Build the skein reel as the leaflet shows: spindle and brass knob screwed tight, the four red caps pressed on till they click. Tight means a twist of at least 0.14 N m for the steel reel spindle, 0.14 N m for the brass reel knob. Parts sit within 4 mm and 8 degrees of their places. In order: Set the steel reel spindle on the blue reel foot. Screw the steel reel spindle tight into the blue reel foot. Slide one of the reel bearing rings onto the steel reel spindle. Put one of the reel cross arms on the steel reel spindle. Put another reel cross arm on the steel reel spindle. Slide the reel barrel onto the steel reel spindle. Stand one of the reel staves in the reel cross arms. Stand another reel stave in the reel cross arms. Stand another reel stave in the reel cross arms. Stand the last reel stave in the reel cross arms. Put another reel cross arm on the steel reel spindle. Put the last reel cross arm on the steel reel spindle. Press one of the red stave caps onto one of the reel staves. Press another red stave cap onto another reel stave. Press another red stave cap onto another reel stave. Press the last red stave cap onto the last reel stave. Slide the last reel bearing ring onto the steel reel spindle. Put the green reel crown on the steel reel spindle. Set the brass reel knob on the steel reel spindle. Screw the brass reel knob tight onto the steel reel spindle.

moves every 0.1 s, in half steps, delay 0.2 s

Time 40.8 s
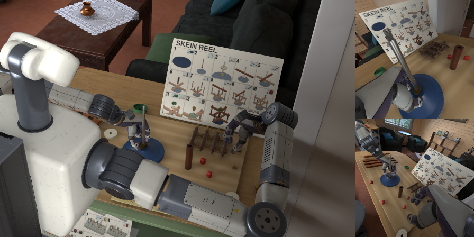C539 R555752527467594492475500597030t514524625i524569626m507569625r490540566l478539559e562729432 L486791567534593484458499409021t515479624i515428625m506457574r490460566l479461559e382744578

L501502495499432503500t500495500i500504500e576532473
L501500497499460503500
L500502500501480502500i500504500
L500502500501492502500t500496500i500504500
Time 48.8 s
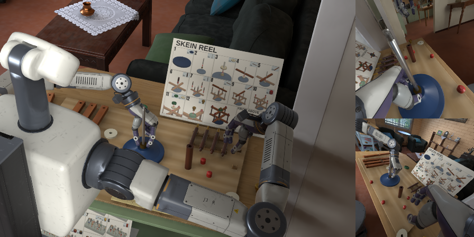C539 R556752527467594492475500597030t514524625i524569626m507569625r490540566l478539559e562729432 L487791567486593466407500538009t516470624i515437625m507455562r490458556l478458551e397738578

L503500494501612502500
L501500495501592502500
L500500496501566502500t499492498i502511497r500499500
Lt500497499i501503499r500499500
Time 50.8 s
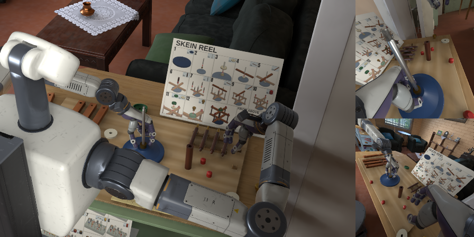C539 R556752527467594492475500597030t514524625i524569626m507569625r490540566l478539559e562729432 L486791567513593465407499463022t516479624i515428626m506457574r490459566l479461559e377727583

L496500498500424500500
L496500498500406500500
L498500497502392499500
L501500493502388499500e592564471
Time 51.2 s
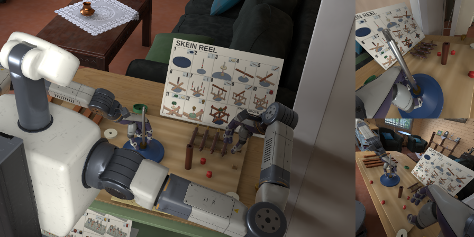C539 R556752527467594492475500597030t514524625i524569626m507569625r490540566l478539559e562729432 L486791566527593475436499424022t516479624i515428626m506457574r490459566l479461559e377738580

L502500492502400499500
L501500495501420502500i500502500
L500502496499448503500t500496500i500505500
L499502498499470503500i500505500
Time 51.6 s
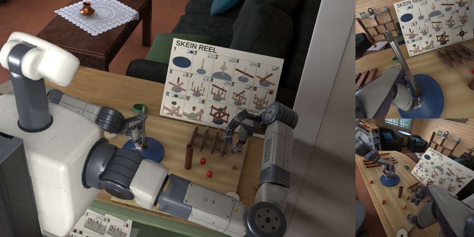C539 R556752527467594492475500597030t514524625i524569626m507569625r490540566l478539559e562729432 L486791566538592499500499400022t516479624i515428626m506457574r490459566l479461559e393749574

L500502500501486502500t500496500i500506500
Lt499497500i500506500
Lt499497500i500506500
Lt499497500i500506500
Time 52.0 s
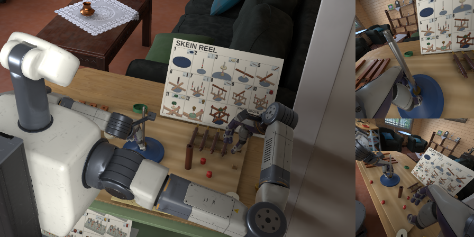C539 R556752527467594492475500597030t514524625i524569626m507569625r490540566l478539559e562729432 L486791566537593507520499402015t516475624i515434626m506457574r490459566l479461559e398752572

Lt500496500i500501499
L500500500500506500500t500498500i500505499
L500500500500524500500t501493498i502510497m500500498r500500498l500499499e477482516
L499500503500548500500t501488497i502516496m500500497r500500497l500500497
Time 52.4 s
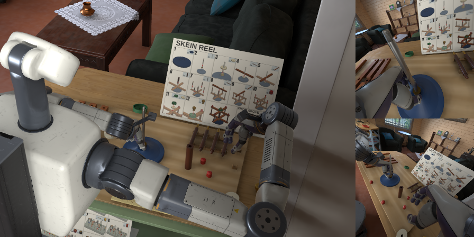C539 R556752527467594492475500597030t514524625i524569626m507569625r490540566l478539559e562729432 L486791566537593507519500402011t515472624i515436626m506457575r490459566l479461559e398751572

L501500506500578500500t501487496i503517494m500500497l501500497
L501500506498602501500t501487496m500500497r500500497l501499497e401448533
L501502506498614501500m500500497r500500497l501499497
L503500505498612501500t500486496i502516495m500500497e432424527
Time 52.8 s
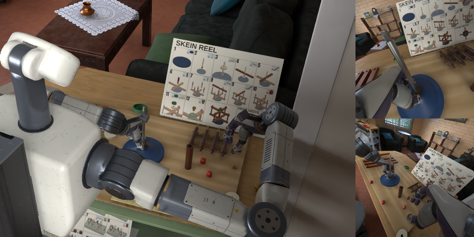C539 R556752527467594492475500597030t514524625i524569626m507569625r490540566l478539559e562729432 L487791567535593489472499404009t516472624i516438625m506457571r490459563l479461556e384744577

L502500503499594498500m500500497r500500497l500500498e465418524
L502500503499578498500
L499500503499566498500t500487497m500500497r499499497l500500498
L500500504500562500500
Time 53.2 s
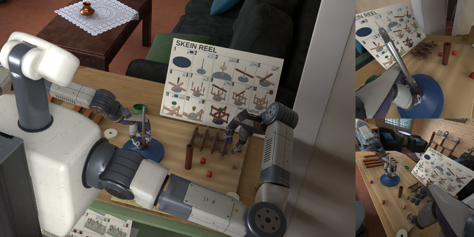C539 R556752527467594492475500597030t514524625i524569626m507569625r490540566l478539559e562729432 L487791567521593470419499442009t516471624i515438626m506456568r491459559l479460553e376729582

L503500505500558500500m500500497r500499498l500499499
L503502505500556500500
L502502503500556500500e517554490
L504502502498564501500t498486496m500499498r499499499l500499499e531580482
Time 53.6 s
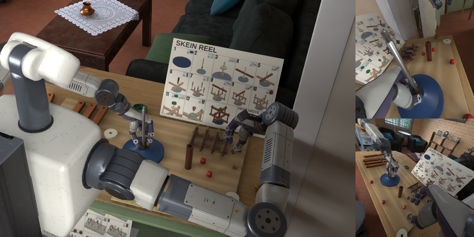C539 R556752527467594492475500597030t514524625i524569626m507569625r490540566l478539559e562729432 L487791567507593464402499478009t517472624i515438626m507456564r490458557l479459552e380724583

L504502502498582501500e562580476
L505502501498600501500
L504502500500610500500
L505502497500614500500
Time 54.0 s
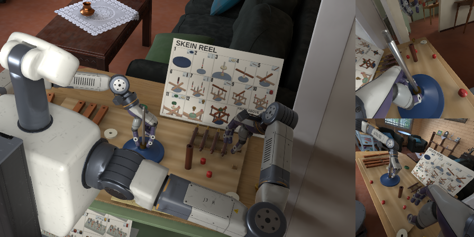C539 R555752527467594492475500597030t514524625i524569626m507569625r490540566l478539559e562729432 L487791567488593465405499531010t517472624i515438626m507455563r490458556l478458551e392737579

L505502497498618501500e664472441
L502500496499610503500
L503500498501590502500
L502500499501564502500t498491498i502511497
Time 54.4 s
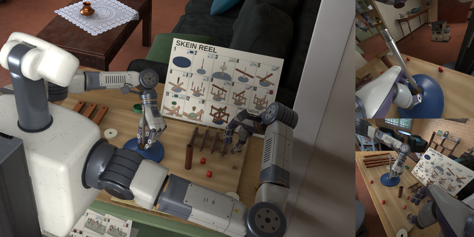C539 R556752527467594492475500597030t514524625i524569626m507569625r490540566l478539559e562729432 L487791566468593483452500588010t517471624i515438626m507455562r490458556l478458551e421734569

L500500500t499498499i500503499
L498500501501500502500t501502500i500499500
L498500504500472500500t501504500i500497500
L496500505500448500500t501507500i500492499m500500501r500500501l500500501e428508552
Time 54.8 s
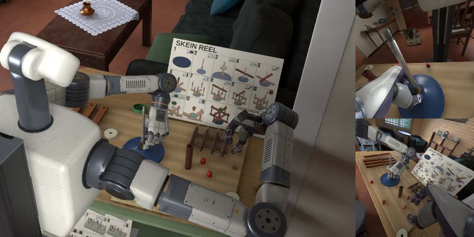C539 R556752527467594492475500597030t514524625i524569626m507569625r490540566l478539559e562729432 L488791566464593492477499597011t516472624i515437626m507455562r490458556l478458551e431732562

L495500507500420500500t499508500i500489499m500501505r500501502l500501504
L492500507498400501500t498504500i500492499m500500507r500502506l500501503
L491500505497388499500t498501500i500498500m500500507r500501504l501502505e343516559
L490498503499386498500t499499500m500500506l500500503
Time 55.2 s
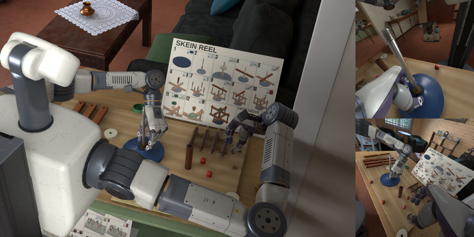C539 R556752527467594492475500597030t514524625i524569626m507569625r490540566l478539559e562729432 L487791567472593477434498575024t516480624i515426625m507456567r490459559l478459554e412735574

L492498502499392498500m500501505r500500502l500500503
L493498499499398498500e392466525
L495500498499414498500r500500502
L496498498499428498500r500500502l501500501
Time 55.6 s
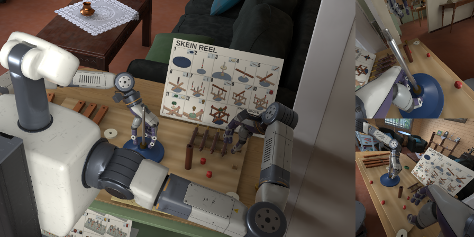C539 R555752527467594492475500597030t514524625i524569626m507569625r490540566l478539559e562729432 L487791567494593464401499512022t515479624i515427625m507457574r490459563l478460557e386733581

L496500498499438498500r500500502
L496500498497440499500r500500502e471488502
L495500496498438501500l500501501
L495502496500436500500
